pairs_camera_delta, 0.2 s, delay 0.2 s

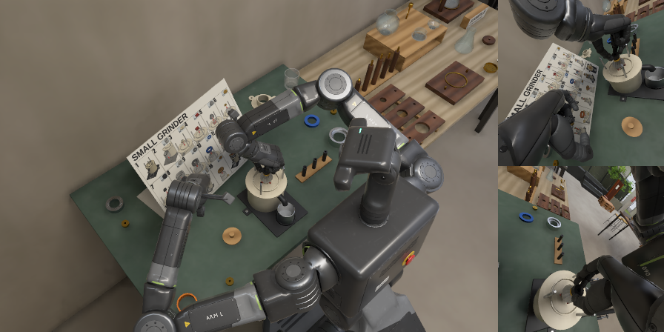R 56 6 1338, 1 57 82, 99 -14 8, 16, tips 15 29 124, 24 58 125, 6 61 125, -10 43 56, -22 42 50. L -127 99 1245, 1 57 82, -8 82 -57, 30, tips 16 -16 107, 16 -78 108, 6 -44 74, -10 -40 66, -21 -39 60. Base. Camera 2078, -1 -57 -82

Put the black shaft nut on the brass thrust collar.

R: position x=-2 y=-6 z=-12 rotation rx=+0.0 ry=-0.2 rz=-0.5 grip=+7 thumb thumb_x=+0 thumb_y=-3 thumb_z=+0 index index_x=+0 index_y=+3 index_z=+0 middle middle_x=+0 middle_y=+3 middle_z=+0 ring ring_x=+0 ring_y=+0 ring_z=+0 little little_x=+0 little_y=+0 little_z=+0 | L: position x=+0 y=+0 z=+0 grip=+1 thumb thumb_x=+0 thumb_y=+0 thumb_z=+0 index index_x=+0 index_y=+0 index_z=+0 middle middle_x=+0 middle_y=+0 middle_z=+0 ring ring_x=+0 ring_y=+0 ring_z=+0 little little_x=+0 little_y=+0 little_z=+0 | base forward=+0 left=+0 turn_left=+0.0
